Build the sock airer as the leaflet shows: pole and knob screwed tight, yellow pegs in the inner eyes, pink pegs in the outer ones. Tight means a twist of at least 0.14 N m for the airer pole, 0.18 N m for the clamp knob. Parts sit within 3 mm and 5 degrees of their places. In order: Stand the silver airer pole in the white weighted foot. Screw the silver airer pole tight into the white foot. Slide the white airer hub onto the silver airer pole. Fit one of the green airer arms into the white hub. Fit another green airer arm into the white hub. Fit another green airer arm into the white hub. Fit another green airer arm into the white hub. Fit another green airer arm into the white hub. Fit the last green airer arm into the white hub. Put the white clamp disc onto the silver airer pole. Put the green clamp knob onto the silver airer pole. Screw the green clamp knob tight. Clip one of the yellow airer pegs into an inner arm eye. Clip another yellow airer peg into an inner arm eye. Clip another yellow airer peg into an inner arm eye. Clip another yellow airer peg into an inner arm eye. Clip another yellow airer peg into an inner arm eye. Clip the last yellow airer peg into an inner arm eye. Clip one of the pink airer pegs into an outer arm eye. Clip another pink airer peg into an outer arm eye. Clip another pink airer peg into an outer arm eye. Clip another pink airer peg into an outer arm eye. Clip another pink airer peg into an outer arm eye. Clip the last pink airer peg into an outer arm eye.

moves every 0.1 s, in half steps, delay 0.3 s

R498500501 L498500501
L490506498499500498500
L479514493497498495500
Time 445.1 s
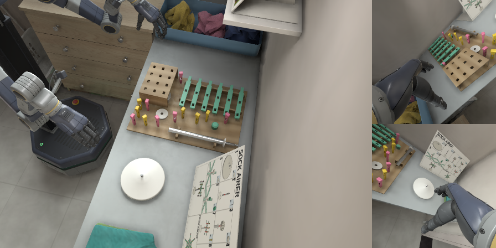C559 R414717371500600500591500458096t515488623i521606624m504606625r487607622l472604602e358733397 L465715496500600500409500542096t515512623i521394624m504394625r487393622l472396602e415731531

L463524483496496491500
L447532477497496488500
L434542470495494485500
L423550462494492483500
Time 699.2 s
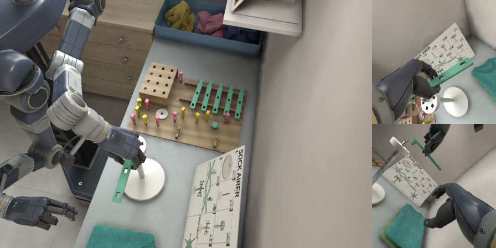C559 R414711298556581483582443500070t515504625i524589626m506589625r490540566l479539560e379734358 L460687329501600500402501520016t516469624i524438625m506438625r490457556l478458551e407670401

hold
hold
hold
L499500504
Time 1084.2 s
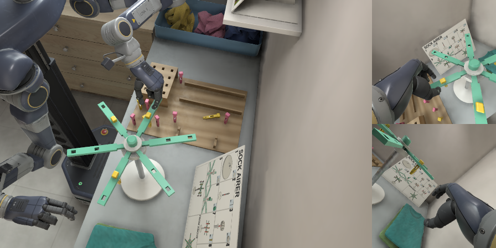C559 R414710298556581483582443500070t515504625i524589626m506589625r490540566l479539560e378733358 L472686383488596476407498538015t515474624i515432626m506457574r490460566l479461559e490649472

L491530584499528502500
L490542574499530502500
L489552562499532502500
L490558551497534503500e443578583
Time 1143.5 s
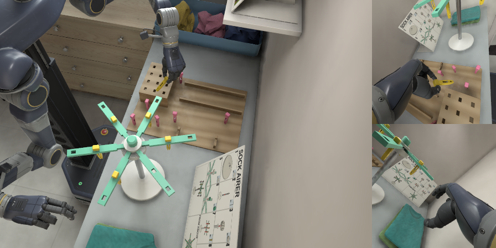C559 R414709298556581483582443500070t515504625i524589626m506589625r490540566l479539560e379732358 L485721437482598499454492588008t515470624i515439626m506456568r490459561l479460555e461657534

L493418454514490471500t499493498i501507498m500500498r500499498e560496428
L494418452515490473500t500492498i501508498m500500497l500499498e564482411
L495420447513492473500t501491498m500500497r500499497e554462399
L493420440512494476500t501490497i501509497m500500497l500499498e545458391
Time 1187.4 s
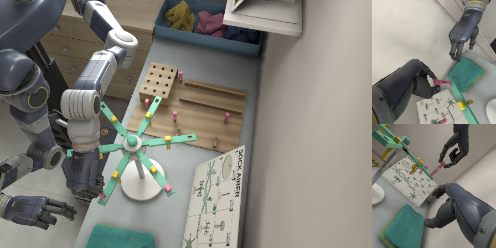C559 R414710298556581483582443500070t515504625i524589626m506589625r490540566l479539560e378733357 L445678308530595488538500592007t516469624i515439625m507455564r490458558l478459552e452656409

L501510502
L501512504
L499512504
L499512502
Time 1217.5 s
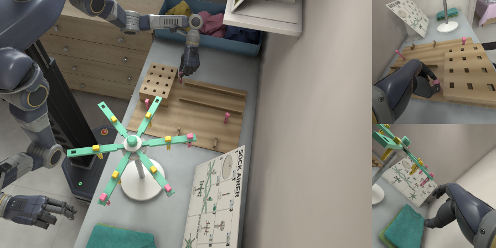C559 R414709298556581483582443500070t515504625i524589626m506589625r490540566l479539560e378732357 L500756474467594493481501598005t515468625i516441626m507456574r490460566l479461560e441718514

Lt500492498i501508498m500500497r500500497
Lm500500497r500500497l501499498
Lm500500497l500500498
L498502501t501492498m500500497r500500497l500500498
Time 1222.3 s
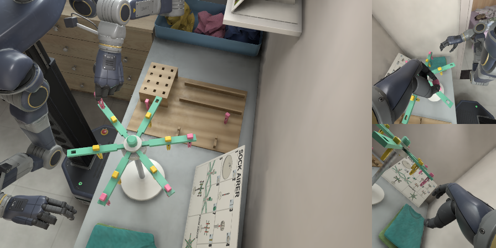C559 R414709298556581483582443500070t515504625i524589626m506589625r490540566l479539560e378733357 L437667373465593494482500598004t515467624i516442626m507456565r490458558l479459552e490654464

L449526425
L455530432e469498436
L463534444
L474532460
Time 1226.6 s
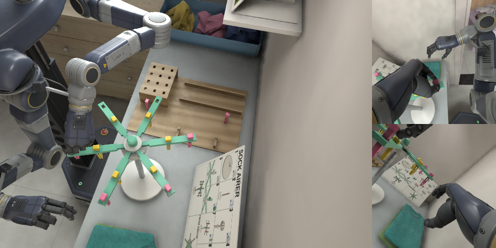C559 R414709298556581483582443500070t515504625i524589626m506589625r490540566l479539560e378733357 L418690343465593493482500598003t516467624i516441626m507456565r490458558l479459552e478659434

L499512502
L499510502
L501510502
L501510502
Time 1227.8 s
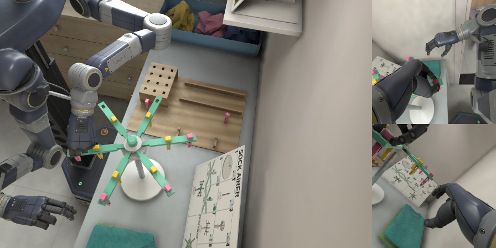C559 R414709298556581483582443500070t515504625i524589626m506589625r490540566l479539560e378733357 L418695343465593493482500598003t516467624i516441626m507456565r490458558l479459552e479661434

Lt500498499i500502499
Lt500501500i500499500
Lt500502500i500498500
Lt500503500i499497500
Lt500504500i499496500
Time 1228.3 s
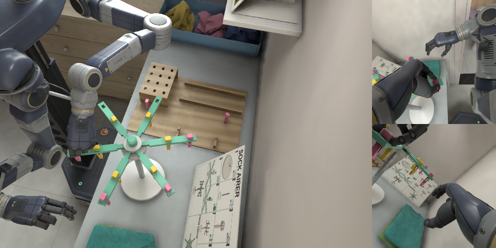C559 R414709298556581483582443500070t515504625i524589626m506589625r490540566l479539560e378733357 L418695343465593493482500598004t515467624i516441626m507456565r490458558l479459552e479661434

Lt500509500i499487500m500501504r500501503l500501503
Lt500507500m500500506r500501505l500501505
Li500494500m500500506r500501506l500502505
Lt500501500m499500505r500501505l500501504
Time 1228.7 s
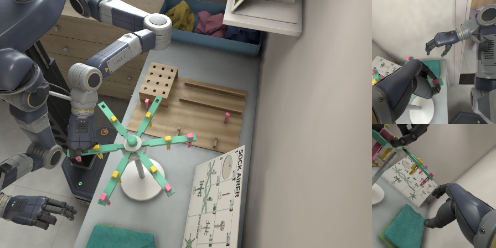C559 R414709298556581483582443500070t515504625i524589626m506589625r490540566l479539560e378733357 L418695343465593493482500598009t515471624i515438626m507456565r490458558l479459552e479661434

hold
Lm500500502r500500502l500500502
hold
Lm500500501
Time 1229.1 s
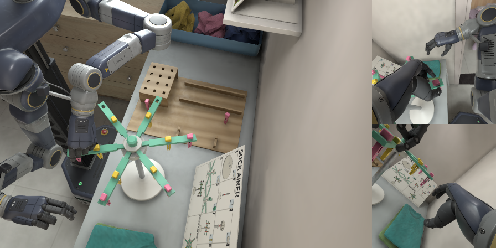C559 R414709298556581483582443500070t515504625i524589626m506589625r490540566l479539560e378733357 L418695343465593493482500598020t515477624i515428626m507457572r490460564l479461558e479661434

hold
L501500502
L502490506
L503476512
L511462522
L522452533
L539456549e527478550
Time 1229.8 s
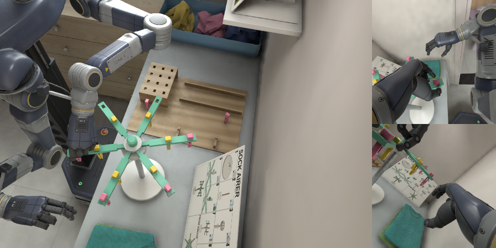C559 R414709298556581483582443500070t515504625i524589626m506589625r490540566l479539560e378733357 L418694343465593493482500598020t515477624i515429626m506457574r490460566l479461560e479660435

Re501496504 L553468566
L561480572
L561490572500500500500
L561494572500496500500e523510585
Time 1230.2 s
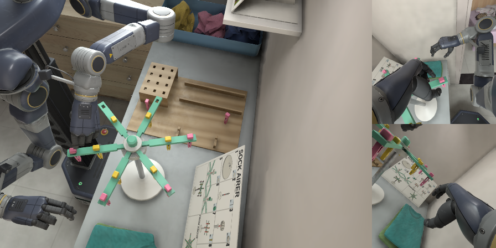C559 R414709298556581483582443500070t515504625i524589626m506589625r490540566l479539560e379732358 L423684350465594493482501598020t515477624i515429626m506457574r490460566l479461560e483656441

L562498571502494499500
L564502571502492499500
L568504568501490502500e505518590
L570506567501488502500
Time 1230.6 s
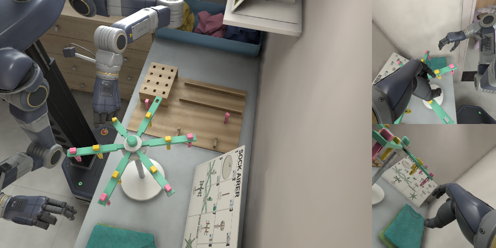C559 R414709298556581483582443500070t515504625i524589626m506589625r490540566l479539560e378732358 L437681366465593492480501598020t515477624i515429626m506457574r490460566l479461560e489658460

L568510568500488500500
L566512568500488500500
L566512570502486499500e481522587
L566516570502484499500
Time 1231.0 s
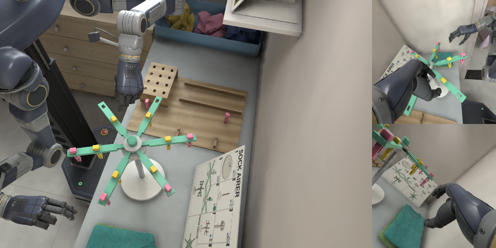C559 R414709298556581483582443500070t515504625i524589626m506589625r490540566l479539560e379732358 L452681381465593489472501596020t515477624i515429626m506457574r490460566l479461560e490663480

L568520570500484500500
L570526563501486502500
L573530556501486502500e469526557
L571542544500484500500
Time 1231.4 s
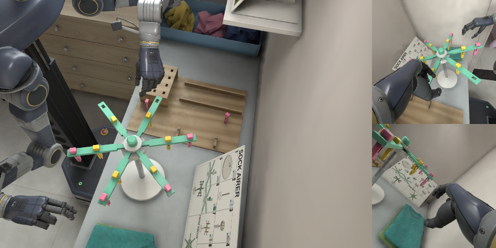C559 R414709298556581483582443500070t515504625i524589626m506589625r490540566l479539560e379731358 L467683396467593486462501592020t515477624i515429626m506457574r490460566l479461560e486669498

L572552533500484500500
L570560527502484499500
L569562522502484499500
L568564520500484500500e484528511
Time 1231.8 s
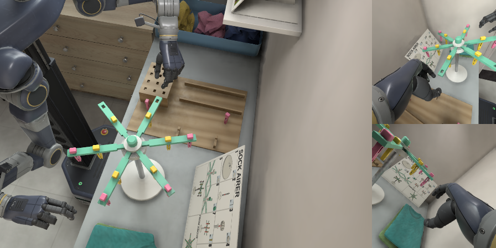C559 R414709298556581483582443500070t515504625i524589626m506589625r490540566l479539560e379732358 L483690408468593481452501587020t515477624i515429626m506457574r490460566l479461560e479676511

L568566518500484500500
L568564518500486500500
L570564517499486498500
L573562514499488498500
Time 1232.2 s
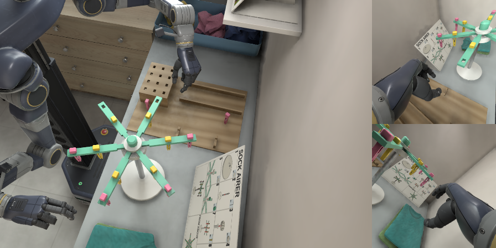C559 R414709298556581483582443500070t515504625i524589626m506589625r490540566l479539560e378732358 L499703413470593478442500581020t515477624i515429626m506457574r490460566l479461560e475684514

L574556512500490500500e503512482
L579552508500492500500
L583552505
L582552501
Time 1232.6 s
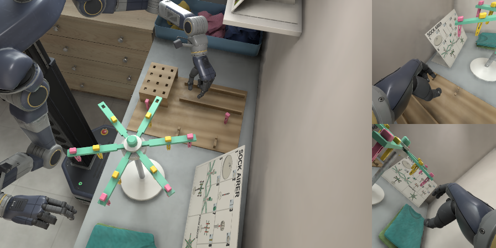C559 R414709298556581483582443500070t515504625i524589626m506589625r490540566l479539560e378732357 L515717416472593475434500575020t515477624i515429626m506457574r490460566l479461560e473690513

L579552498499498498500e524498453
L574556497
L568560499
L552564499
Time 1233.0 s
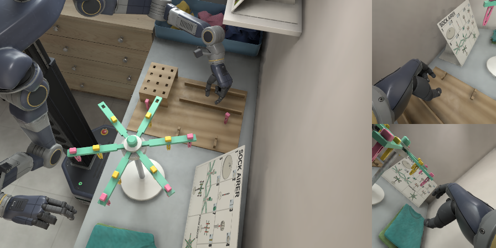C559 R414709298556581483582443500070t515504625i524589626m506589625r490540566l479539560e378732358 L533728417472592474431499573020t515477624i515429626m506457574r490460566l479461560e476691505

L537564500
L523554500
L512540499
L504522499
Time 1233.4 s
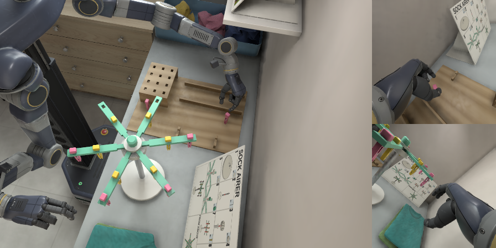C559 R414709298556581483582443500070t515504625i524589626m506589625r490540566l479539560e378732358 L548741417472592474431500572020t515477624i515429626m506457574r490460566l479461560e481692492

hold
hold
hold
hold
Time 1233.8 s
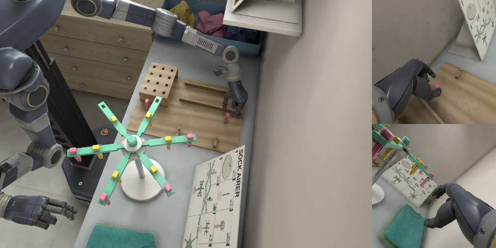C559 R414709298556581483582443500070t515504625i524589626m506589625r490540566l479539560e379732358 L551750416472592474431500572020t515477624i515429626m506457574r490460566l479461560e481694486

hold
L500498500
hold
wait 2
L496504501502498499500
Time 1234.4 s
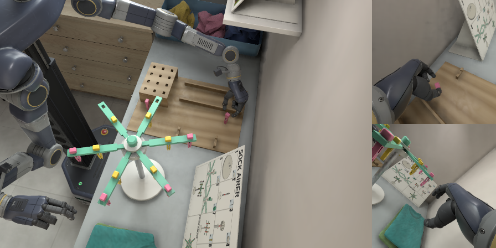C559 R414709298556581483582443500070t515504625i524589626m506589625r490540566l479539560e378732358 L552749416473593474431500572020t515477624i515429626m506457574r490460566l479461560e481694486

L494506502502496499500
L497510503
L499514504
L499520502
L498522501
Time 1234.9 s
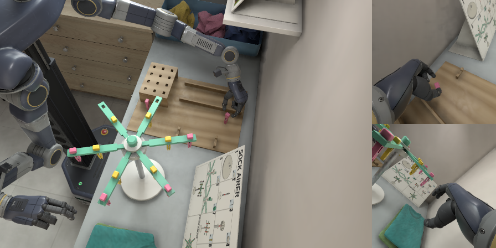C559 R414709298556581483582443500070t515504625i524589626m506589625r490540566l479539560e379732358 L551750416473593474430500571020t515477624i515429626m506457574r490460566l479461560e481694487

L498520501
L498516501
hold
hold
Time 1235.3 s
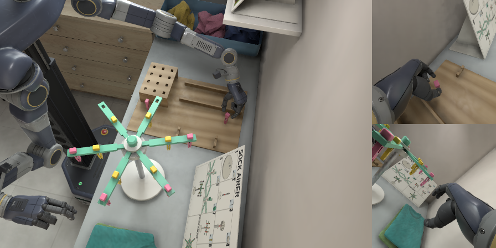C559 R414709298556581483582443500070t515504625i524589626m506589625r490540566l479539560e379732358 L551754417473593474429500571020t515477624i515429626m506457574r490460566l479461560e480695485

hold
Lt500495500i500507500
hold
Lt500495500i500507500
Lt500496500i501507500
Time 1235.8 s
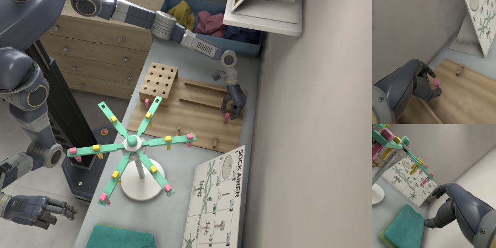C559 R414709298556581483582443500070t515504625i524589626m506589625r490540566l479539560e379732358 L551756417473593474429500571020t515477624i515429626m506457574r490460566l479461560e480696484

L498502501t500496500i501507500
Lt500496500i501507500
Lt500498499i500504498
Lt500493498i501508497m500500498r500500498l500500498
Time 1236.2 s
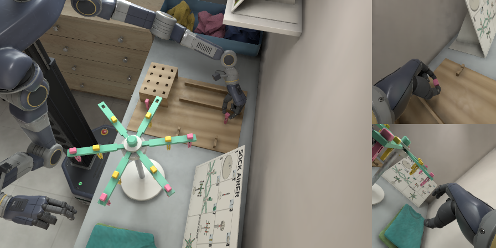C559 R414709298556581483582443500070t515504625i524589626m506589625r490540566l479539560e379732358 L551756417473593474429500571010t515472624i515437626m506457574r490460566l479461560e480696484

Lt500492498m500500497r500500497
Lt501491498m500500497l501500497
Li501507498m500500497r500500497
Lm500500497r500500497l500500498
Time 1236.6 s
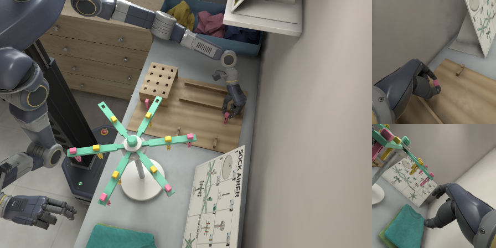C559 R414709298556581483582443500070t515504625i524589626m506589625r490540566l479539560e379732358 L551756417473593474429500571008t515472624i516440626m506457574r490459565l479461559e480696484

Lm500500497l500500498
L499496502m500500497r500500497l500500498
L499490502
L500482500m500500497r500499498l500499498
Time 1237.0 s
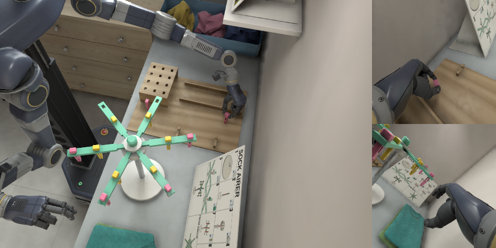C559 R414709298556581483582443500070t515504625i524589626m506589625r490540566l479539560e379732358 L551756417473593474429500571008t515471624i516440626m506456569r490460561l479461556e480696484

L502476499e507486510
L500474500
L498476501m500499499r500499499l500499499
L499482502
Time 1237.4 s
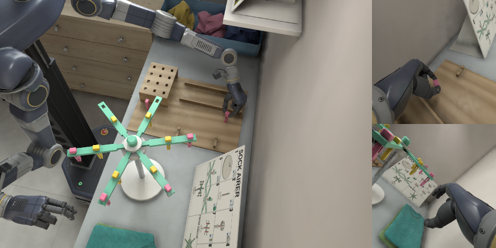C559 R414709298556581483582443500070t515504625i524589626m506589625r490540566l479539560e379732358 L551753417473593474429500571008t515471624i516440626m506456566r490459559l479460553e480695485

hold
hold
hold
hold
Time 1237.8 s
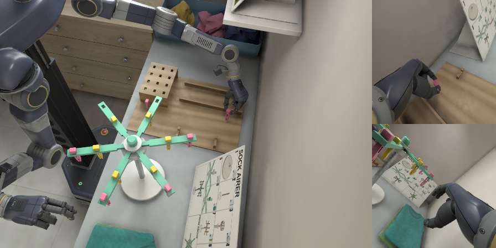C559 R414709298556581483582443500070t515504625i524589626m506589625r490540566l479539560e378732357 L552748417474593474429500571008t515471624i516440626m506455565r490458558l479459552e481693488

L492486500
L484470503
L476454505
L466442506
L446438507501504502500e487486556
L428440509
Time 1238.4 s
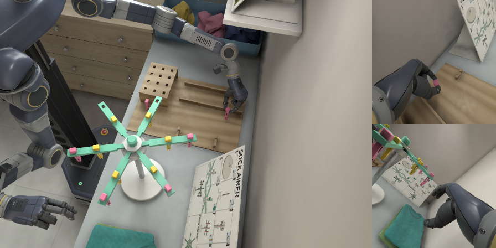C559 R414709298556581483582443500070t515504625i524589626m506589625r490540566l479539560e378732358 L550745417473593474429500571008t515471624i516440626m506455565r490458558l479459552e481693490

L416448512501504502500
L412458511501506502500
L411462509501506502500e475496549
L410462507501506502500
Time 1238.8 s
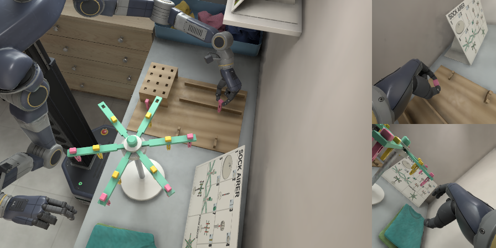C559 R414709298556581483582443500070t515504625i524589626m506589625r490540566l479539560e378732358 L539732418473593475430499572008t515471624i516440626m506455565r490458558l479459552e478691502

L409462508501506504500
L408462506501506504500e477494534
L409458502
L413452496501504502500
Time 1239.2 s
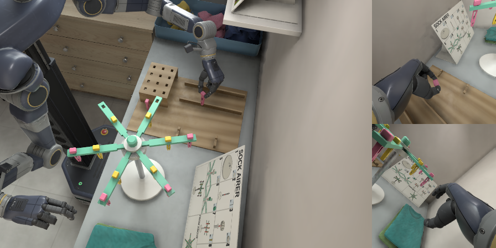C559 R414709298556581483582443500070t515504625i524589626m506589625r490540566l479539560e378732357 L520722420472593476433499574008t515471624i516440626m506455565r490458558l479459552e472691514

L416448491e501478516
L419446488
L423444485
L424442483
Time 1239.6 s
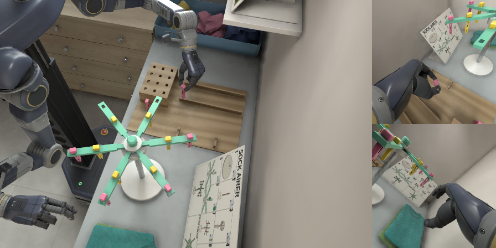C559 R414709298556581483582443500070t515504625i524589626m506589625r490540566l479539560e378732358 L500712421470593477435498576008t515471624i516440626m506455565r490458558l479459552e467689520

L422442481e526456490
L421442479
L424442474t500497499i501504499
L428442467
